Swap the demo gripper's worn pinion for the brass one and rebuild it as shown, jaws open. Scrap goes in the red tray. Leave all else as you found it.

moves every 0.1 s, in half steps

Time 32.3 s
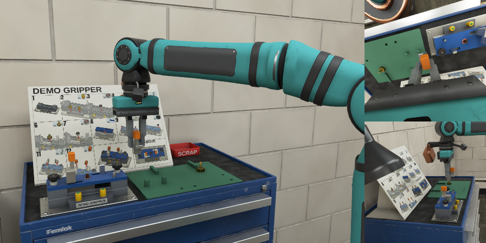C510 R472553449499600499410499457019

R597546537
R573572527
R548584515
R523568506
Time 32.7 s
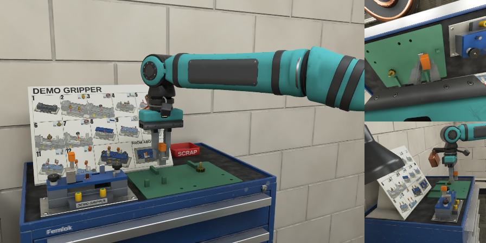C510 R485565455500600499410499457019

R510540502
R504514499
hold
hold
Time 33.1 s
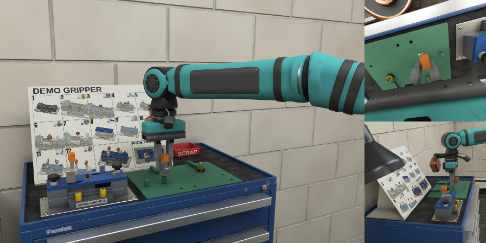C510 R487570455500600500410500457019

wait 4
R500500500
R500502500
R502510500
R502514498
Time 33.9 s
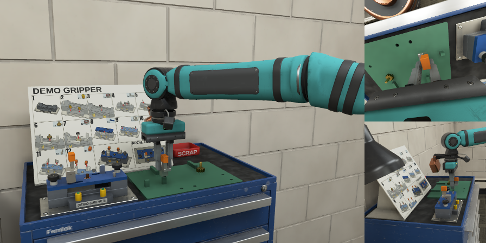C510 R486571455500600500410500457019

R502518498
R502520498
R502520498
R502518498
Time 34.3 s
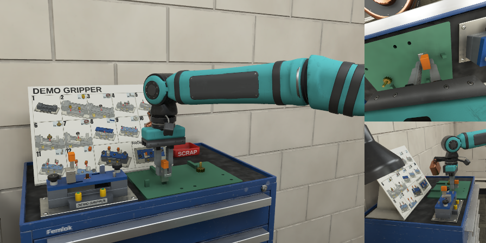C510 R487575455500600500410500457019

R502512498
hold
hold
R502500498500500500515
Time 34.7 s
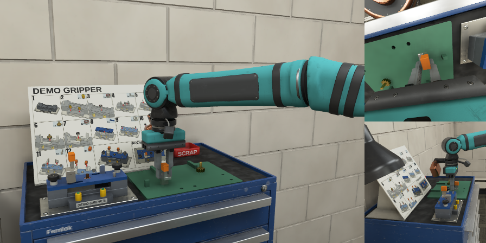C510 R487576455500600500410500457019

R502500498500500500506
R502498500
hold
hold
hold
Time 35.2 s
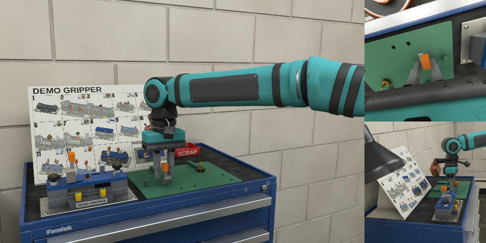C510 R487577455500600500410500457025

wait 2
R502480498
R500458498
R497422495
R487396490
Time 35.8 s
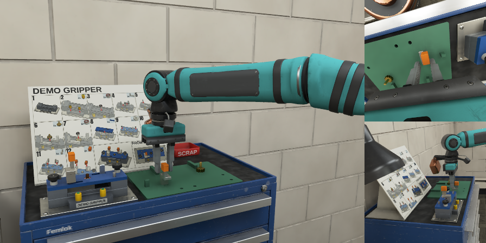C510 R486570455500600500410500457025

R469386477
R449394464
R425422448
R406450437
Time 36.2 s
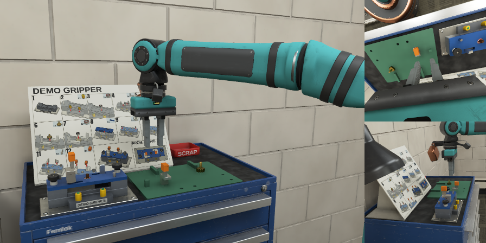C510 R478552450500600500410500457025

R396476429
R390490426
R390498426
R390500426
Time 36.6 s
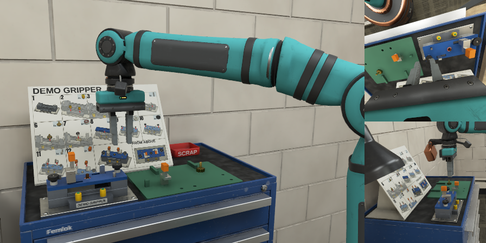C510 R459549437500600500410501457025

R390500426
R394504427
R410522438
R432542453
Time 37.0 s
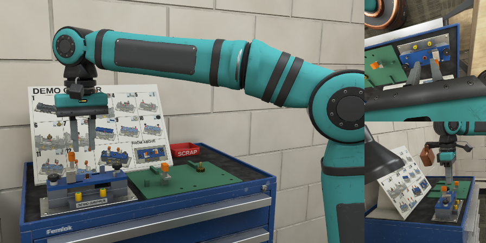C510 R440550425501600500410501457025

R464556474
R486560488
R499548496
R502534498
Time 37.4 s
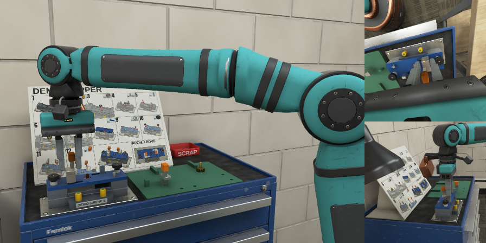C510 R435560421500600500410500457025

R502518500
hold
hold
R504498499
hold
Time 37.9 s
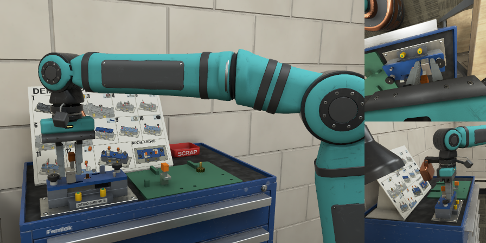C510 R435563422500600500410500457025

hold
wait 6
R502496500500500500475
hold
hold
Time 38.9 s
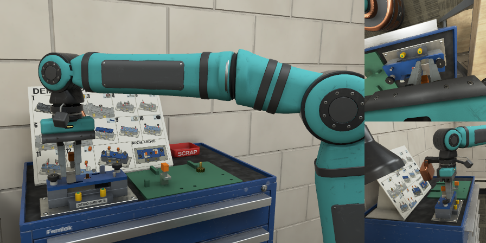C510 R435563422500600500410500457019

hold
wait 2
R502482498
R504466499
R506452501
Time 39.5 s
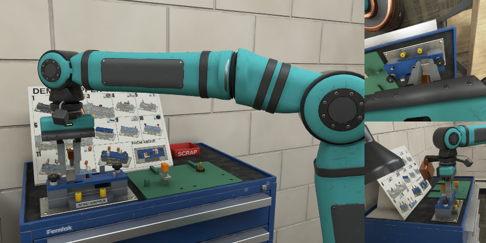C510 R435561421500600500410500457019

R513448506
R539456524
R570468543
R598482560
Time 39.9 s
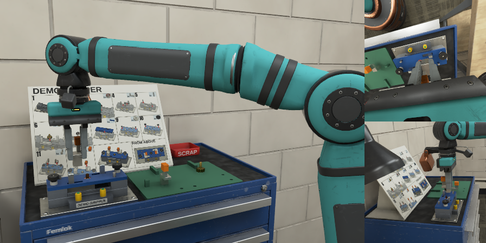C510 R440554425500600500410500457019

R609490567
R613496570
R614502572
R611518570
